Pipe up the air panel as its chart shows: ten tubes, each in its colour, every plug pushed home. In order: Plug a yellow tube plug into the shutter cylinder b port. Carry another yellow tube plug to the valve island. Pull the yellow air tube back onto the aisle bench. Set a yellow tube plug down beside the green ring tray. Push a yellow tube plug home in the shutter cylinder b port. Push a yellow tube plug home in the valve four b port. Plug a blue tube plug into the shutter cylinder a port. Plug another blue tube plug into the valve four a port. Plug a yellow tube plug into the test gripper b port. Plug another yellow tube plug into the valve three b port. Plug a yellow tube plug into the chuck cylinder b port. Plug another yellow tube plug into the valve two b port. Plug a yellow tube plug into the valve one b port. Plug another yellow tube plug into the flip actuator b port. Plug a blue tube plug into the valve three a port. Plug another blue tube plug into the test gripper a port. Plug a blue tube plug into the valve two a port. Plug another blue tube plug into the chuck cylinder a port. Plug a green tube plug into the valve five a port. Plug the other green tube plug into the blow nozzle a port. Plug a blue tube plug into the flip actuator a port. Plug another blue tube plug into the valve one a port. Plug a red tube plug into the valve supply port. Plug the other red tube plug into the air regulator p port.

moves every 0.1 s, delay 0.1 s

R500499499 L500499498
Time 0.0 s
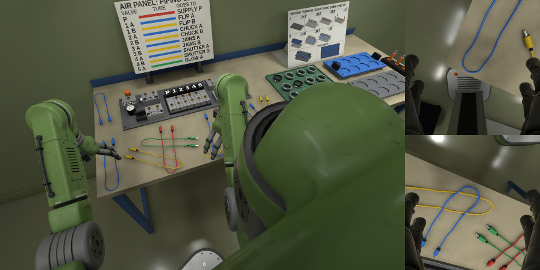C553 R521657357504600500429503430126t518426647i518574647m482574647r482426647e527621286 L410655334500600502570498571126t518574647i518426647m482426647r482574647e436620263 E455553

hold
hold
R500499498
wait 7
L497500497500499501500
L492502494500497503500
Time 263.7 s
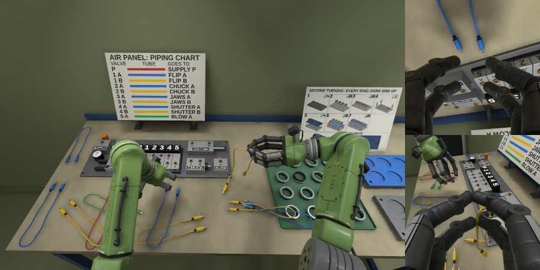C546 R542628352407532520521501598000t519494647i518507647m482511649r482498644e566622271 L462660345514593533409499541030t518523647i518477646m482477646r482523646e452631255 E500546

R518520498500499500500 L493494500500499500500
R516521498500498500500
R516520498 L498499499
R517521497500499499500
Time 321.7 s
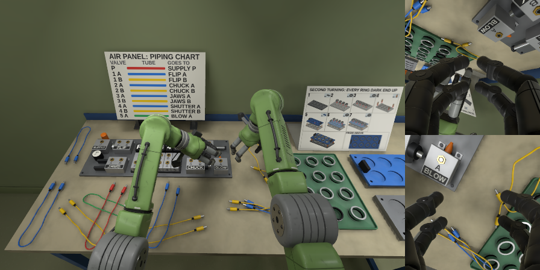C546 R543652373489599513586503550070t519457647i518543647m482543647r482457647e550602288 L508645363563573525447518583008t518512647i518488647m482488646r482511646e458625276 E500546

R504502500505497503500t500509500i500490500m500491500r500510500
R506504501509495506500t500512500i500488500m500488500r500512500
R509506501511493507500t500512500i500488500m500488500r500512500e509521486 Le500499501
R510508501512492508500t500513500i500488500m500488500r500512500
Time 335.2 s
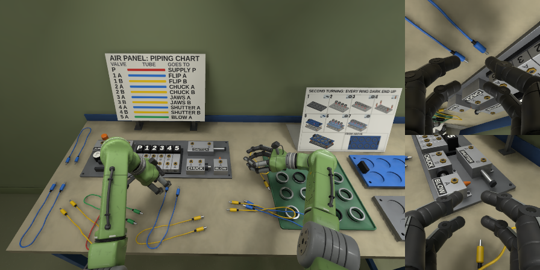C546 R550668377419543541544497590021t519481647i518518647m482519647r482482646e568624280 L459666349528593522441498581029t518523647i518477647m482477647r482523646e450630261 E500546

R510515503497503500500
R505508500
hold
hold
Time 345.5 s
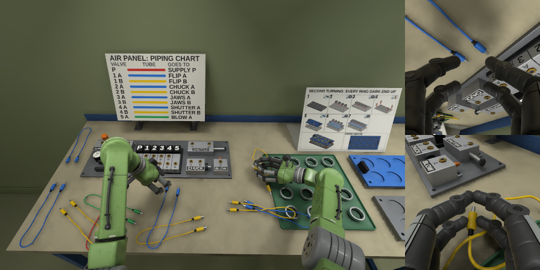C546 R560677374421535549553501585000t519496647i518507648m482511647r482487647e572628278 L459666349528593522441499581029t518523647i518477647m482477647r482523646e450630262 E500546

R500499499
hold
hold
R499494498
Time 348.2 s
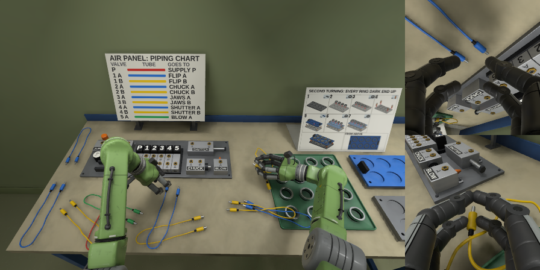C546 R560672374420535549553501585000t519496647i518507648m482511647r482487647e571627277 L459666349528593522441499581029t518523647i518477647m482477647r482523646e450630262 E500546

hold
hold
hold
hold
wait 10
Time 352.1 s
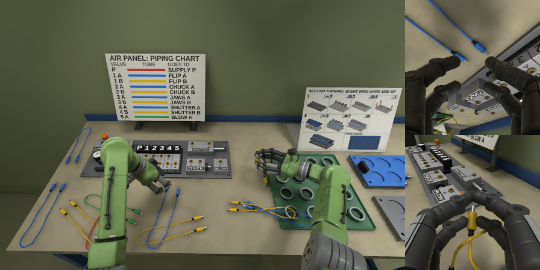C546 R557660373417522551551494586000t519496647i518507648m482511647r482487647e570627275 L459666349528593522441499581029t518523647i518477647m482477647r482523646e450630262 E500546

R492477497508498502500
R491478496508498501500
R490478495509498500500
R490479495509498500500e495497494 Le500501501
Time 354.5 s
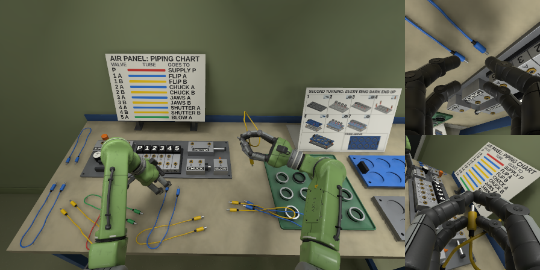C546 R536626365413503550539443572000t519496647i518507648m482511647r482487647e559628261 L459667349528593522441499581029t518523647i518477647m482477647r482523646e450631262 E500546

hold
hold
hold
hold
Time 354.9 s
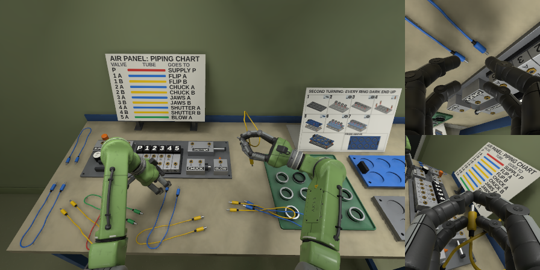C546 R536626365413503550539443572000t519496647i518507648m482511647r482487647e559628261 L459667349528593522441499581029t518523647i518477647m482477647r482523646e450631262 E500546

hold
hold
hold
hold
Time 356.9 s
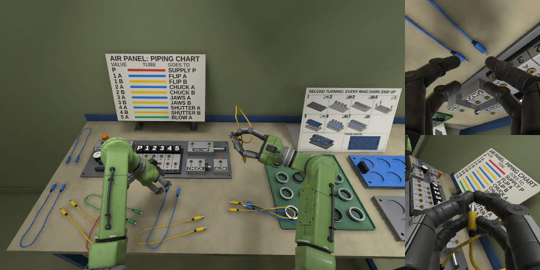C546 R527621364413504550535434567000t519496647i518507648m482511647r482487647e557628258 L459667349528593522441499581029t518523647i518477647m482477647r482523646e450631262 E500546

R479488497507500495500
R478488496507499496500
R479487496506499496500
R479487496506500495500
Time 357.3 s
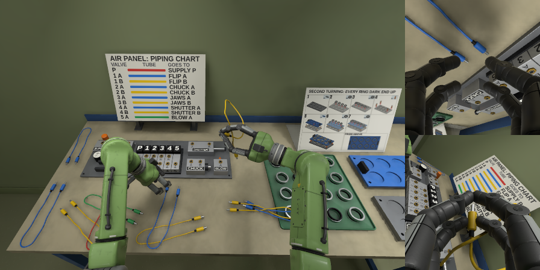C546 R518617363413506550530426560000t519496647i518507648m482511647r482487647e554628256 L459667349528593522441499581029t518523647i518477647m482477647r482523646e450631262 E500546

R479488497507500495500
R478488496507499496500
R478489496506499496500
R479488496506499495500
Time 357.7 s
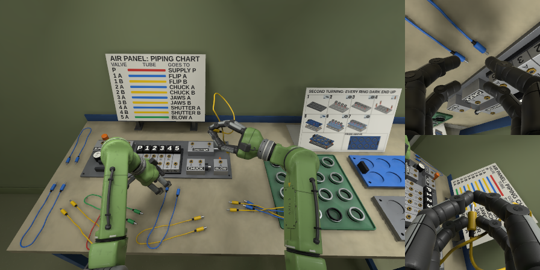C546 R509612362414507550524419553000t519496647i518507648m482511647r482487647e553628254 L459667349528593522441499581029t518523647i518477647m482477647r482523646e450631262 E500546

R479487496506499495500
R479487497506500495500
R479488497507500496500
R479488496507499496500
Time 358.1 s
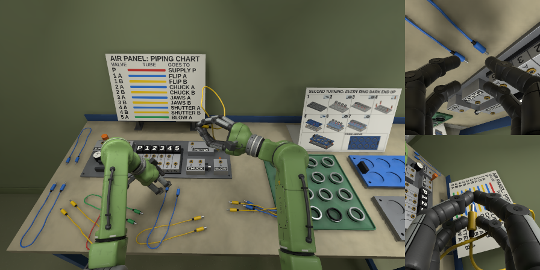C546 R499607361414509550517412545000t519496647i518507648m482511647r482487647e551627254 L459667349528593522441499581029t518523647i518477647m482477647r482523646e450631262 E500546

R479488496506499495500
R480488496506499495500
R482489497506500496500
R486491497504500497500
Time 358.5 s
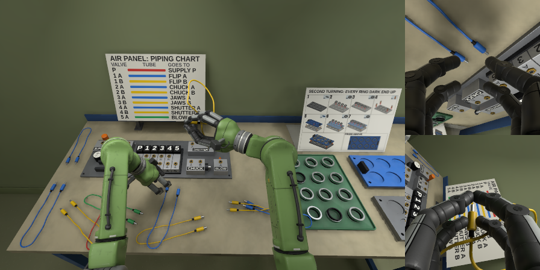C546 R492603360414510550511408538000t519496647i518507648m482511647r482487647e550627255 L459667349528593522441499581029t518523647i518477647m482477647r482523646e451631262 E500546

R490493497503500498500
R495496498
hold
hold
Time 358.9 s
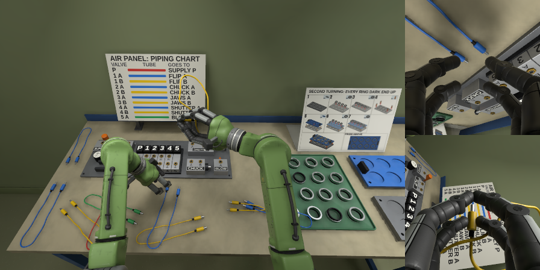C546 R488600360414511550509407535000t519496647i518507648m482511647r482487647e550626256 L459667349528593522441499581029t518523647i518477647m482477647r482523646e451631262 E500546

hold
hold
hold
R501500498
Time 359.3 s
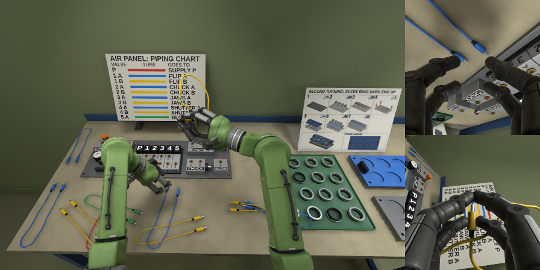C546 R488601360414510550509407535000t519496647i518507648m482511647r482487647e550626255 L459667349528593522441499581029t518523647i518477647m482477647r482523646e450631262 E500546

hold
hold
hold
hold
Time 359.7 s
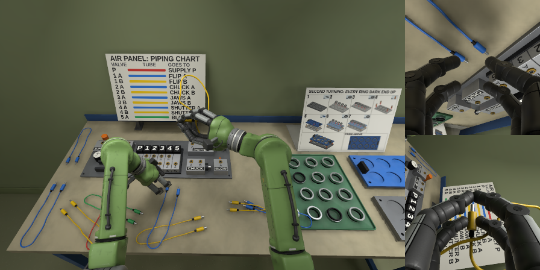C546 R488601359414510550509407535000t519496647i518507648m482511647r482487647e550626255 L459667349528593522441499581029t518523647i518477647m482477647r482523646e451631262 E500546

hold
R500499499
hold
hold
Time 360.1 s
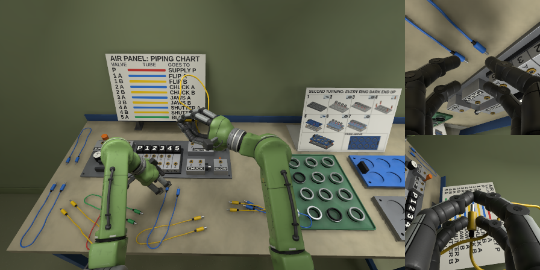C546 R488601359414510550509407535000t519496647i518507648m482511647r482487647e550626255 L459667349528593522441499581029t518523647i518477647m482477647r482523646e451631262 E500546

hold
hold
hold
hold
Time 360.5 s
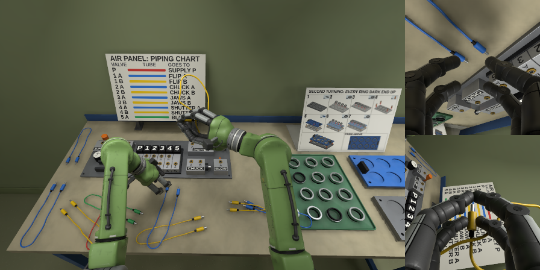C546 R488601359414510550509407535000t519496647i518507648m482511647r482487647e550626255 L459667349528593522441499581029t518523647i518477647m482477647r482523646e451631262 E500546

hold
hold
hold
hold
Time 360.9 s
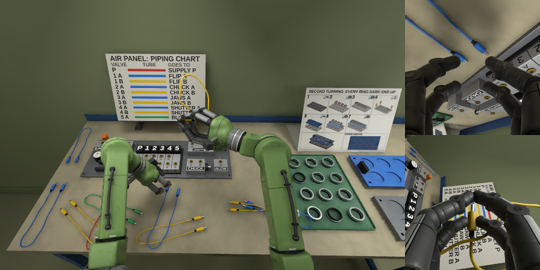C546 R488601359414511550509407535000t519496647i518507648m482511647r482487647e550626255 L459667349528593522441499581029t518523647i518477647m482477647r482523646e451631262 E500546

hold
hold
hold
hold
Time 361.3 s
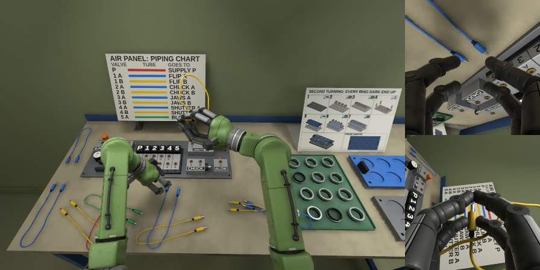C546 R488601359414511550509407535000t519496647i518507648m482511647r482487647e550626255 L459667349528593522441499581029t518523647i518477647m482477647r482523646e451631262 E500546

hold
hold
hold
hold
hold
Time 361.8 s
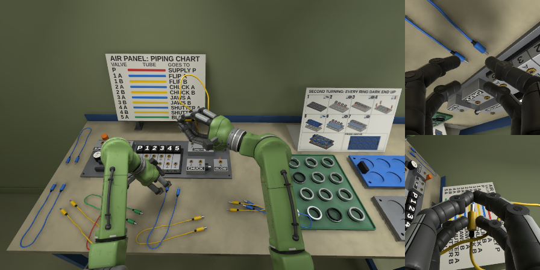C546 R488601359414511550509407535000t519496647i518507648m482511647r482487647e550626255 L459667349528593522441499581029t518523647i518477647m482477647r482523646e451631262 E500546

hold
hold
hold
hold
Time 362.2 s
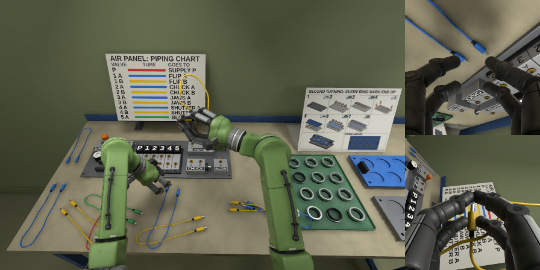C546 R488601359414511550509407535000t519496647i518507648m482511647r482487647e550626255 L459667349528593522441499581029t518523647i518477647m482477647r482523646e451631262 E500546

hold
hold
hold
hold
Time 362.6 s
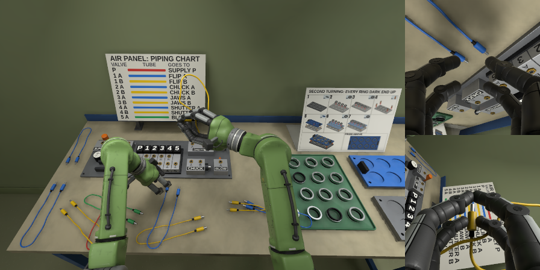C546 R488601359414511550509407535000t519496647i518507648m482511647r482487647e550626255 L459667349528593522441499581029t518523647i518477647m482477647r482523646e451631262 E500546

hold
hold
hold
hold
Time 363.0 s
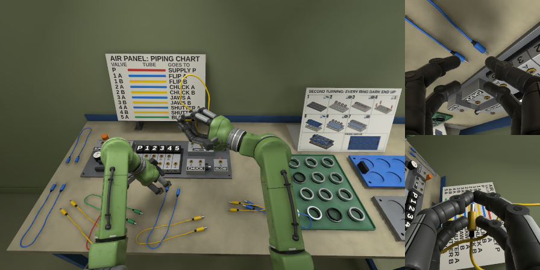C546 R488601359414510550509407535000t519496647i518507648m482511647r482487647e550626255 L459667349528593522441499581029t518523647i518477647m482477647r482523646e451631262 E500546

hold
hold
hold
hold
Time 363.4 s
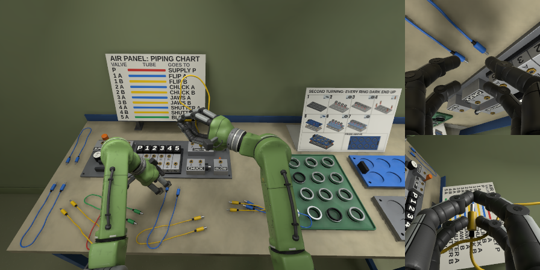C546 R488601359414511550509407535000t519496647i518507648m482511647r482487647e550626255 L459667349528593522441499581029t518523647i518477647m482477647r482523646e451631262 E500546

hold
hold
hold
hold
hold
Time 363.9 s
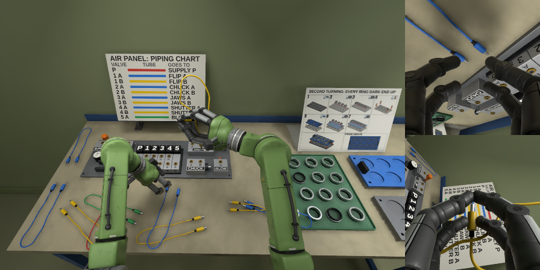C546 R488601359414511550509407535000t519496647i518507648m482511647r482487647e550626255 L459667349528593522441499581029t518523647i518477647m482477647r482523646e451631262 E500546

hold
hold
hold
hold
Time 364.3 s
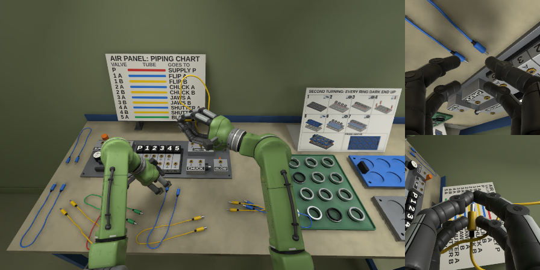C546 R488601359414511550509407535000t519496647i518507648m482511647r482487647e550626255 L459667349528593522441499581029t518523647i518477647m482477647r482523646e451631262 E500546

hold
hold
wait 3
R502498499499500503500
R503498499498500507500
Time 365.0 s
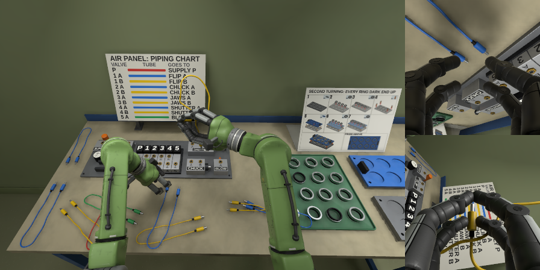C546 R488601359414511550509407535000t519496647i518507648m482511647r482487647e550626255 L459667349528593522441499581029t518523647i518477647m482477647r482523646e451631262 E500546

R504497499497500511500
R504496500496500514500
R505495500495500516500
R505496499495499517500
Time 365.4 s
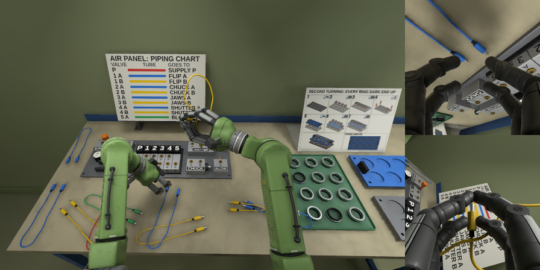C546 R489599360413500550522411539000t519496647i518507648m482511647r482487647e550628254 L459667349528593522441499581029t518523647i518477647m482477647r482523646e451631262 E500546

R505496499495498517500
R505496500495498517500
R505495500495498516500
R505495500495497516500
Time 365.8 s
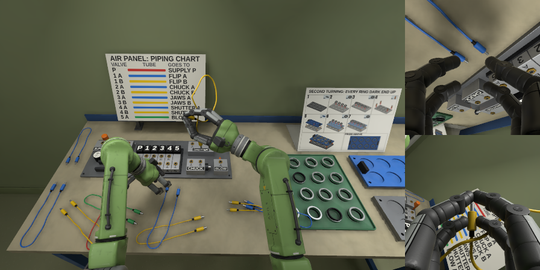C546 R492597360414483549542422547000t519496647i518507648m482511647r482487647e550631253 L459667349528593522441499581029t518523647i518477647m482477647r482523646e451631262 E500546

R505495499495497517500
R504496499496496517500
R504496499496496516500
R505495500496495516500
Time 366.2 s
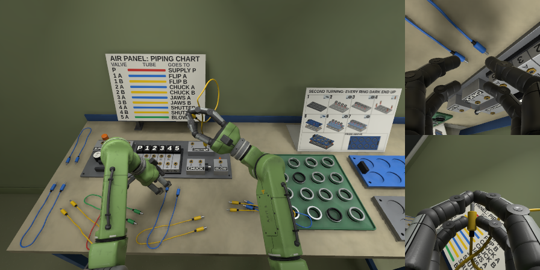C546 R494594360418467547556438554000t519496647i518507648m482511647r482487647e550633253 L459667349528593522441499581029t518523647i518477647m482477647r482523646e450631262 E500546

R505495500496494516500
R504495500496494516500
R504495500496494516500
R504495499497493516500
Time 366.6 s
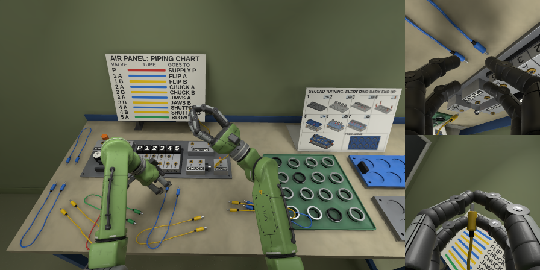C546 R496592361424452543564455562000t519496647i518507648m482511647r482487647e550636255 L459667349528593522441499581029t518523647i518477647m482477647r482523646e451631262 E500546

R504495499497493515500
R504495500497492515500
R505495500498492515500
R505496500498492515500
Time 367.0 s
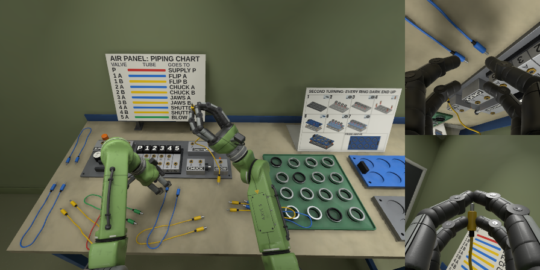C546 R498590361432438538565473571000t519496647i518507648m482511647r482487647e549638258 L459667349528593522441499581029t518523647i518477647m482477647r482523646e451631262 E500546

R504496499498492514500
R503495499498492513500
R503496500499493510500
R502497500500495507500
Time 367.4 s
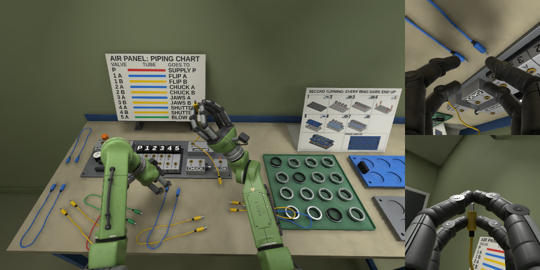C546 R501588361442426533560488579000t519496647i518507648m482511647r482487647e548639261 L459667349528593522441499581029t518523647i518477647m482477647r482523646e451631262 E500546

R501498499500497504500
hold
hold
hold
